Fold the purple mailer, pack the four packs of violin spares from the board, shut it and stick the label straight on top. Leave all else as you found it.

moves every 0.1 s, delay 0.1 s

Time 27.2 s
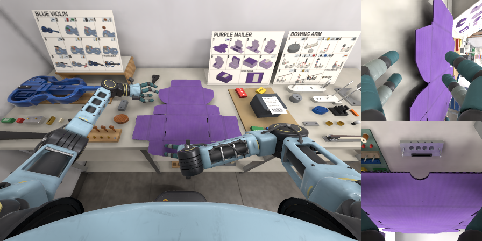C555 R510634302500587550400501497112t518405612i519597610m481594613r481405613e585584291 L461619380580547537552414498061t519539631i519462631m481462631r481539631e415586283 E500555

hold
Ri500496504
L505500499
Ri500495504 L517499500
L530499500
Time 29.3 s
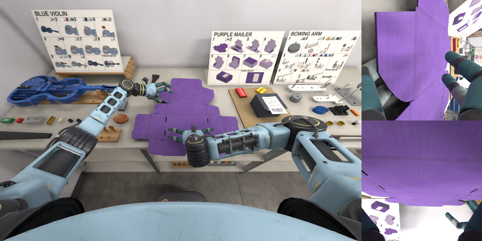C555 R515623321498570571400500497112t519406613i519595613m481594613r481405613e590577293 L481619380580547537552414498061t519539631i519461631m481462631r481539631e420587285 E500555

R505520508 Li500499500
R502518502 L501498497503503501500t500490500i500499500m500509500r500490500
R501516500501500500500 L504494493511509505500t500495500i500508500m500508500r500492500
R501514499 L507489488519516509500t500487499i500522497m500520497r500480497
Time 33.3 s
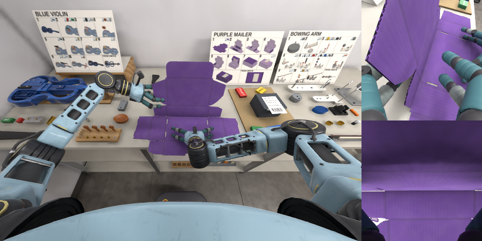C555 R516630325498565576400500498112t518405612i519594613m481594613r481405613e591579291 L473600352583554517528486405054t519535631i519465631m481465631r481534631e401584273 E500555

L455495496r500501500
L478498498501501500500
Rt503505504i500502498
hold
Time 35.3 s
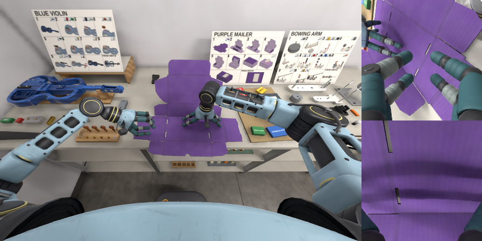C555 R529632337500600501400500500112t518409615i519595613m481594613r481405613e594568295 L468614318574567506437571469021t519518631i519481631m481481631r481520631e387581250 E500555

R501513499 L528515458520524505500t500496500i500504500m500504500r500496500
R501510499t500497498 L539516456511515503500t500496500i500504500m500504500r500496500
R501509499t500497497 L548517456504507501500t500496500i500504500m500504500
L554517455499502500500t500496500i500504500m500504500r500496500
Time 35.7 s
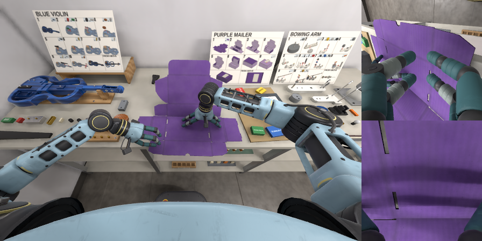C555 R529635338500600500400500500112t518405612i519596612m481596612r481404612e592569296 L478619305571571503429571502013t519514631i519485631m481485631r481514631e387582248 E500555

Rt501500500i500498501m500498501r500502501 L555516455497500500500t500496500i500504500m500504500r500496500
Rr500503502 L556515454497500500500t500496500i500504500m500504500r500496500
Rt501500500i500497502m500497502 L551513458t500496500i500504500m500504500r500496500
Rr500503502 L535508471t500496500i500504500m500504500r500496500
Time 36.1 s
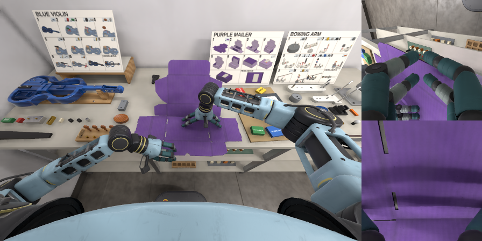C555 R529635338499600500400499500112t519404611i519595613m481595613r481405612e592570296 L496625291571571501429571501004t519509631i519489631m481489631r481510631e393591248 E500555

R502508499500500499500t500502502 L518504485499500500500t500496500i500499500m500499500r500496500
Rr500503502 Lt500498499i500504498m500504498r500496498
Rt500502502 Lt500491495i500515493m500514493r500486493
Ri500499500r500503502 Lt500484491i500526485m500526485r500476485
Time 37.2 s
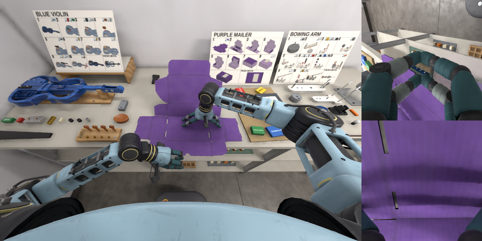C555 R529634339500600500400500500112t519406613i519594613m481594613r481406613e592570296 L502627286571571500429571500000t519504629i519494630m481494629r481504630e398597248 E500555

Ri500501499m500501499
Rt500501501
Ri500501498m500501498
Rm500501499r500501500 L501510500505500500500
Rt500501501 L501523500512500500500
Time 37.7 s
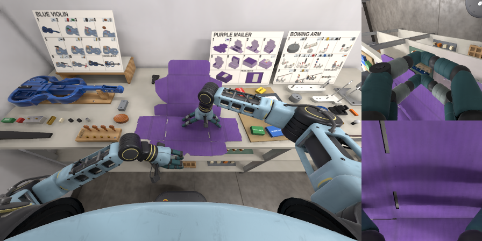C555 R529634339500600500400500500112t519406613i519594613m481594613r481407614e592569296 L502627286571571500429571501000t519504629i519494630m481494629r481504630e398597248 E500555

L500526503514500500500
Rr500500499 L500518507513500500500
Ri500502498 L500505509508500500500
L501495509505500500500
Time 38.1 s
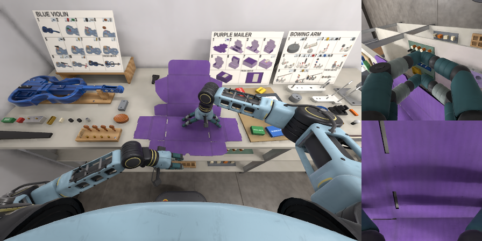C555 R529634339500600500400500500112t519406613i519594613m481595613r481407614e592569296 L502634287571570510429570510000t519504629i519494630m481494629r481504630e397597244 E500555

Ri500502498r500499499 L501487507
L501481506
L500476509500500500500
Rt499501501r500499499 L501474512498500500500
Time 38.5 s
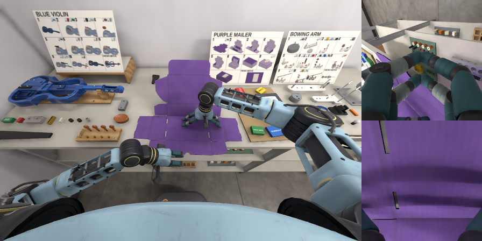C555 R529635339500600501400500500112t519406613i519595612m481595612r481406613e592569296 L502630289571570512429570512000t519504629i519494630m481494629r481504630e397597245 E500555

L501473516496500500500
Ri500500499m500499500 L501474517495500500500
L501477520494500500500
L501479523494500500500
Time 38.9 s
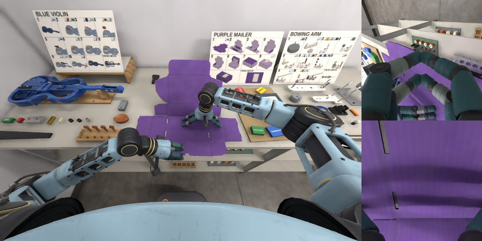C555 R529635339500600500400500501112t518405612i519594613m481594613r481405612e592570296 L502621294571570509429570509000t519504629i519494630m481494629r481504630e398597250 E500555

L502483526494500500500
Rt500502502m500502498 L502486528494500500500
Ri500503497 L502491530494500500500
L502495530495500500500
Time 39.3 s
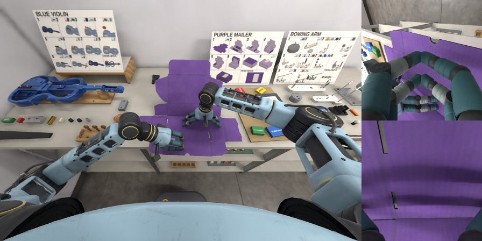C555 R529634339499600500400499501112t518405612i519593614m481593614r481405612e592570296 L502616302571570504429571504000t519504629i519494630m481494629r481504630e402597258 E500555

Rt500503503i500503497m500502498r500501501 L502499531496500500500
L501504530496500500500
Rt500503503 L501509529
L501514526
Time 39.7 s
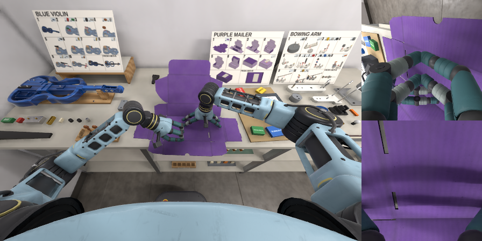C555 R529635339500600500400500501112t519405612i519594613m481595613r481405612e592570296 L502616312571570500430571501000t519504629i519494630m481494629r481504630e406597265 E500555

Rt500503503r500502501 L501517523
Ri500502498 L501519520
Rt500504503 L501515514
L501509508
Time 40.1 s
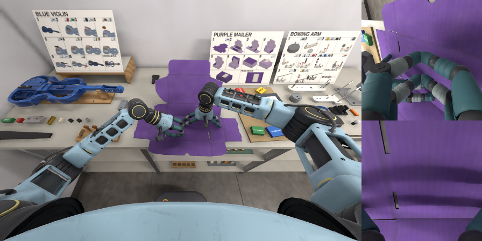C555 R529635338500600500400500501112t519405613i519595612m481595612r481406613e592569296 L502620319571570499430571500000t519504629i519494630m481494629r481504630e410597268 E500555

Rt500503502
Rr500499499
Rt500501500 L500494495
Ri500499500m500499500r500498498 L500485487
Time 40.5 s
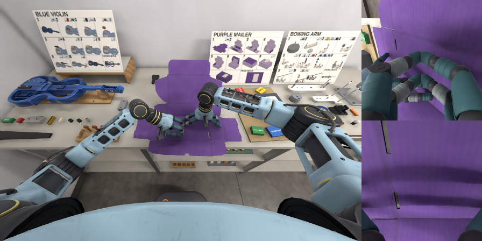C555 R529635339501600500400501500112t519407614i519596611m481596611r481407614e591569296 L502622321571570500430571500000t519504629i519494630m481494629r481504630e410598268 E500555

Rt500500499m500499501 L499479478
Rt500499499i500499500 L499478471
L499483465502500500500
Rt500499499m500499501r500498498 L500489461504500500500
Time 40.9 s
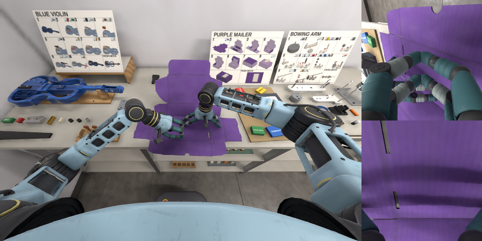C555 R529634338501600500400501500112t519407614i519594613m481595612r481406613e591569296 L502616314571570500430571500000t519504629i519494630m481494629r481504630e408597266 E500555

Rt500499499 L500492458506500500500
Rm500498501 L500492457506501500500
L500493466504501500500
L500496479
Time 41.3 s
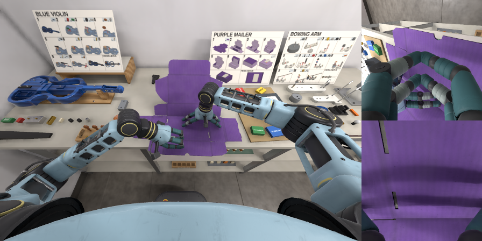C555 R529635339500600500400500500112t519406613i519594613m481595612r481405612e592569296 L502613302571571505429571504000t519504629i519494630m481494629r481504630e402596260 E500555

Ri500502498
hold
Ri500503497m500501499 L501500500
hold
L501505496500497497500t500481488i500530479m500529480r500471479
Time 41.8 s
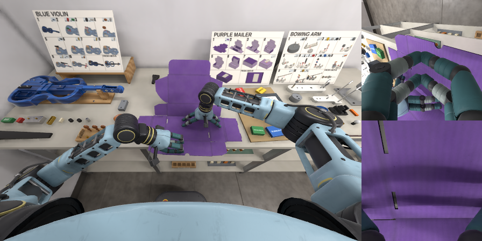C555 R529635339499600500400499500112t519405612i519594613m481594613r481405612e592570296 L502612297571570505429571506000t519504629i519494630m481494629r481504630e400595258 E500555

Rr500501500 L503521481497488487500t500490494i500519489m500519489r500482489
L503535468496480480500t500504499i500501498m500501498r500500498
L503542465495480479500t500514501i500489501m500488501r500513501e481497427
Rt499500500 L501540473497484484500t500513502i500488502m500488502r500513502
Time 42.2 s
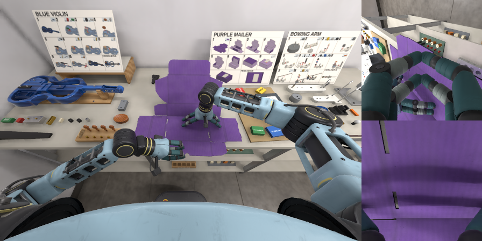C555 R529635339500600500400500500112t519406613i519595612m481595612r481406613e592569296 L503619291579560514440580495000t519507629i519494629m481493629r481506629e397596247 E500555

Rr500499499 L501537486i500489502r500511502
L501531497499495496500
L501520505t500501500m500498500
L501510511
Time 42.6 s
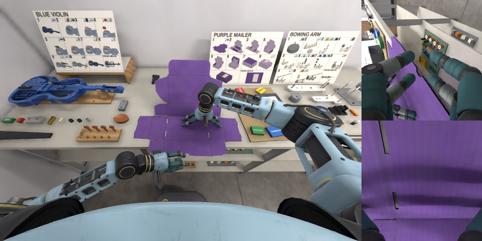C555 R529635339500600500400500500112t518405612i519595612m481595612r481405612e592570296 L504631287583552521450586487019t519518631i519483631m481483631r481517631e395596234 E500555

Rt500501501 L501503514500500500500
L501499514
Ri500501499 L501494510
L500488506
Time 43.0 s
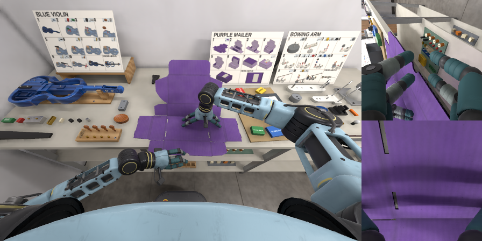C555 R529635339500600500400500500112t518405612i519595612m481595612r481405612e592570296 L504632291583551521450586487020t519518631i519482631m481482631r481518631e396597236 E500555

L500481503
L500477504
Rt500502502 L501474506500501501500
Rm500499501 L501473510500502502500r500497499
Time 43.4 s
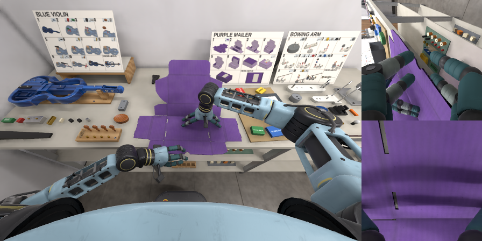C555 R529635339500600500400500500112t518405612i519595612m481595612r481405612e592570296 L504626293583552521450586487020t519518631i519482631m481482631r481521632e396596237 E500555

L501473513499505505500r500495498
Ri500499500 L501475518499508507500i500502500m500501500
Rr500501500 L500478522499511510500t500494498i500511496m500510497r500485495
Ri500499500 L499483526499513511500t500487495i500520492m500519492r500476491
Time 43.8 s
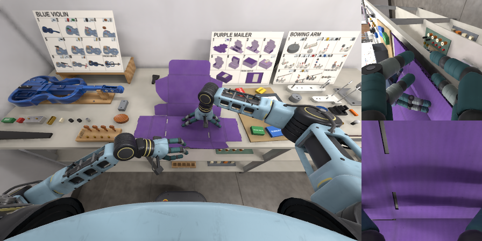C555 R529635339500600500400500501112t518405612i519595612m481595612r481405612e592570296 L504618297581556516445583489019t519518631i519483631m481483631r481522632e396596244 E500555

Rt500503502m500498501 L499488528499513512500t500481491i500528485m500528485r500468484
L499492530500513511500t500487494i500520489m500520489r500473487
Rm500498501 L498497530500511511500t500489496i500515492m500516492r500478489
L498502531500509509500t500494498i500509496m500509496r500487494
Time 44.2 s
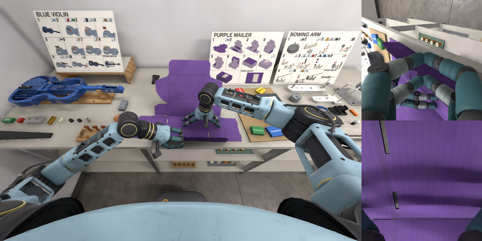C555 R529635339500600500400500501112t518407614i519594613m481594613r481406613e592570296 L503615304576565505436576495000t519508627i519497626m481496625r481508627e401596258 E500555

Ri500501499r500499499 L499506531500506506500t500494498i500508497m500508497r500489495
Rt501500500 L500509529t500493498i500510496m500510496r500487494
Rm500500499r500498499 L501513526t500492497i500512494m500512495r500486493
Ri500501499r500499499 L501515523t500490496i500514493m500514493r500484492
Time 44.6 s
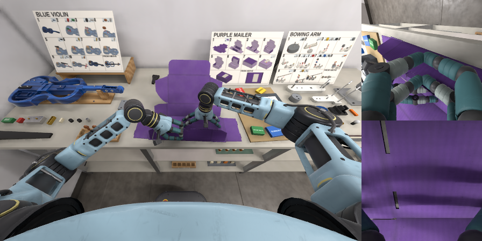C555 R529635339500600500400500500112t519406613i519594613m481594613r481406613e592570296 L502616314571570499430571500000t519508628i519497627m481496627r481506628e406595267 E500555

Rr500500499 L501518521t500489495i500515492m500516492r500483491
Rt500501500m500501499 L501517517t500488495i500516491m500517491r500482490
Rr500501501 L501512511t500505503i500493504m500493504r500505503
L501509508t500501503i500497504m500498504r500502504
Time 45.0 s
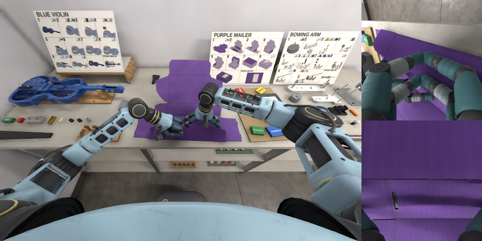C555 R529635339500600501400500501112t519406613i519595612m481593614r481404612e592570297 L502621320571570499430571501000t519507629i519497627m481494628r481504627e409596270 E500555

Rm500501499r500502501 Lt500500502i500498503m500501502r500505505
Rt500499499 L502502503t500496500i500502501m500505500r500505505
Ri500499501 L503493495t500495500m500508499r500505505
Rt500498499 L503485486500500500500t500493497i500511495m500515493r500499500
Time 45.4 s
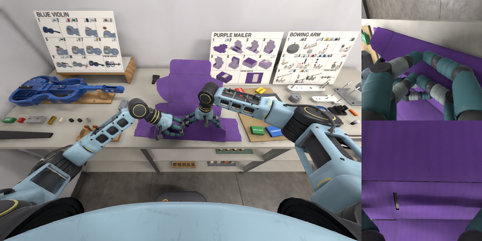C555 R529635339501600500400501501112t518407614i519596612m481595612r481406613e592570297 L502621321571571499429571501000t519508631i519494631m481488633r481500627e409596270 E500555

L502481476t500484491i500524486m500528484r500485491
Rt501499499 L500481468501500500500t500477485i500535475m500538473r500472480
Ri500498502 L499486462503501500500
Rt501501500r500500499 L499490458505501499500i500533476r500473481
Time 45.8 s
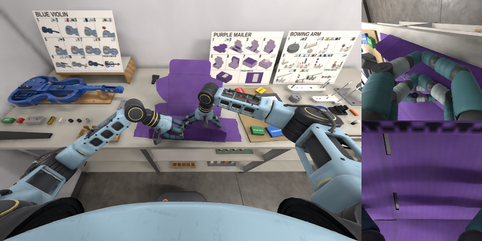C555 R529635339500600501400500501112t519404612i519596611m481595612r481406613e592570296 L502616313570571501429570501000t519505630i519495630m481492632r481501628e406595267 E500555

Rt500501501i500497502 L499492456506501499500m500536474
Ri500497503m500499501 L499492459505501499500
Ri500497503 L500494472
Rt500501501i500497502r500499498
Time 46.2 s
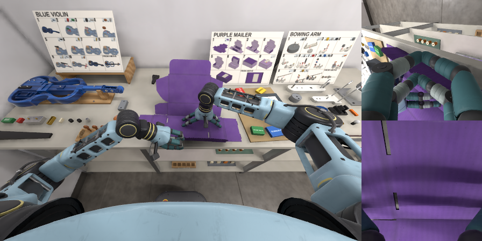C555 R529635339500600501400500501112t519405612i519595612m481595612r481407614e592570296 L502613301571570505429571506000t519505630i519495630m481492632r481500628e400594260 E500555

Ri500496503 L501499495500500500500
Rt500502501
Rm500498502r500498498
Rt500501501 L499500500
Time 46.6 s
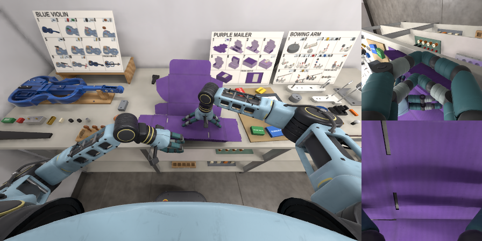C555 R529635339500600501400500501112t519406613i519595612m481595612r481407614e592570296 L502613298571570505430571506000t519505630i519495630m481492632r481500628e399594258 E500555

L483499503500503503500
Rr500498498 L460497508501508508500
Ri500497502m500498502 L440495511502511511500
L430494513502513513500
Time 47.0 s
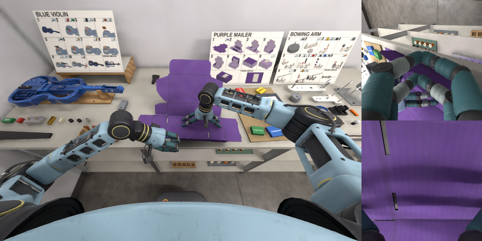C555 R529635339500600500400500501112t519405612i519594613m481595612r481405612e592570296 L495612299568574503427567510000t519505630i519495630m481492632r481500628e396591258 E500555

Rt500502502m500498502 L430496513502513513500
Rr500501500 L434502512501511511500
Rt500503502i500498501 L449520508497503503500
Rt500503503 L467542502492492492500
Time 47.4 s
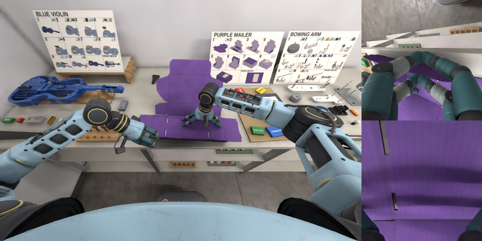C555 R529635339499600500400499501112t519404611i519594613m481595613r481405612e592570296 L472612302558582496421557521000t519505630i519495630m481492632r481500628e386578254 E500555

Rt500503502i500499501 L482551504490486486500
R501509498 L490546511492486486500
Rm500497502 L494529522495490491500
L499512530
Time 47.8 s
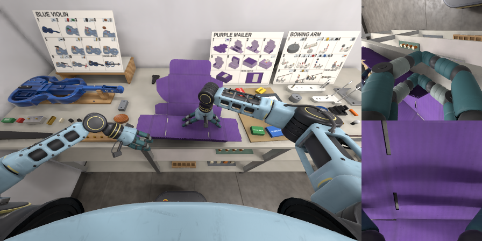C555 R529635339501600500400501501112t519407614i519595612m481596612r481407614e592570296 L466626304569572496428569506000t519505630i519495630m481492632r481500628e383576246 E500555

L506500535
Rr500498498 L513493536
Rt499500500 L519492534
Ri500497503r500498498 L524492532
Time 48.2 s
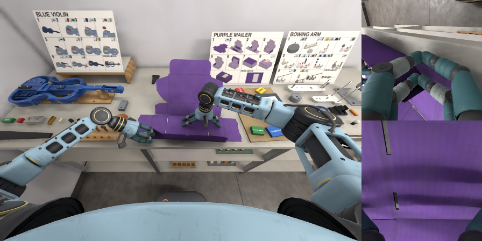C555 R529635339501600500400501501112t519407614i519595612m481595613r481407614e592570296 L467627314571570497430571503000t519505630i519495630m481492632r481500628e388583251 E500555

Rt500500499r500498498 L527493531
L529495530500499500500
L532497525
Rt500499500i500497503 L536499519
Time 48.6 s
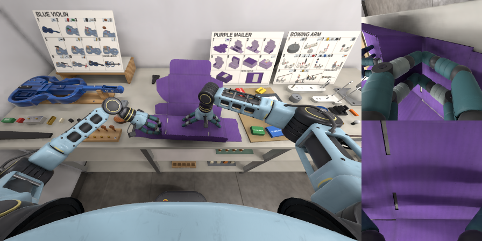C555 R529635339500600500400500500112t519407614i519595612m481594613r481405612e592570296 L475625326571570497430571502000t519505630i519495630m481492632r481500628e396589261 E500555

Ri500496503r500499499 L537502506
L535505492
L529506481
Rm500499500r500501500 L522507476
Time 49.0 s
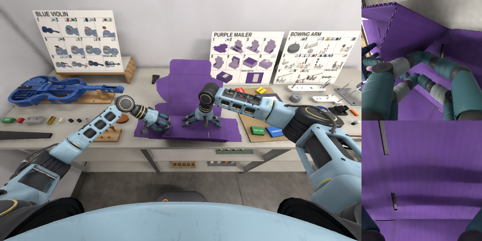C555 R529635338499600500400499500112t519404611i519593614m481593614r481404611e592570295 L487625327571571497429571502000t519505630i519495630m481492632r481500628e403592267 E500555

Rt499503502i500498501r500502501 L514506480
Ri500499501m500500499
Rm500501499 L496499504
Rt500502501i500499500 L483494521
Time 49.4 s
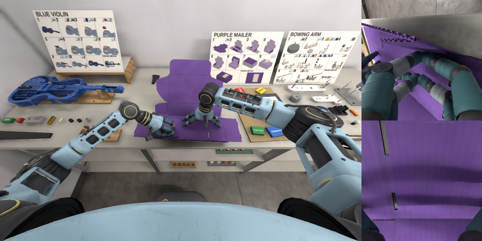C555 R529635339499600500400499501112t518406613i519594613m481593614r481406613e592570296 L491627322571571498429571502000t518505630i519495630m481492632r481500628e403594265 E500555

Rm500501499 L468492524t500479487
Ri500498501 L457493515
Ri500499501 L451495510
Rt500499499 L448496514
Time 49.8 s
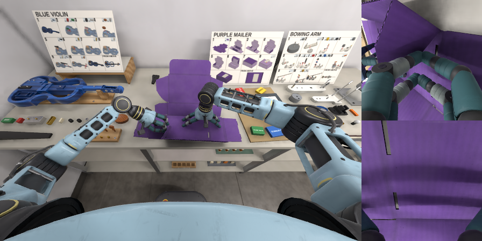C555 R529635338500600500400500500112t518407614i519594613m481594613r481407614e591569296 L483625327571570498430571502000t519505630i519495630m481492632r481500628e401592265 E500555

Rr500498498 L449497528
L451497543
Rt500499499r500498498 L461498557
L473498566
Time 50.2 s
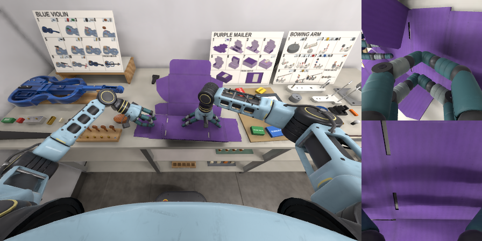C555 R529635339500600500400500500112t518406613i519595612m481595612r481406613e592570296 L464624337571570497430571502000t519505630i519495630m481492632r481500628e398588265 E500555

L485499572
L494500574
Ri500498502 L509504562501494502500
L526511545501486502500
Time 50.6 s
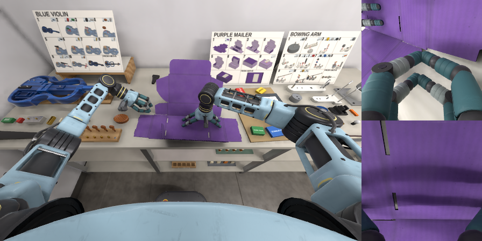C555 R529635338500600500400500500112t518405613i519595612m481594613r481405612e592570296 L457624360572569497431572502000t519505630i519495630m481492632r481500628e410584282 E500555

L531515519501483502500
Ri500497502 L527514497501484502500
L517508479501491501500
Ri500497502 L508502468501498500500e472515473
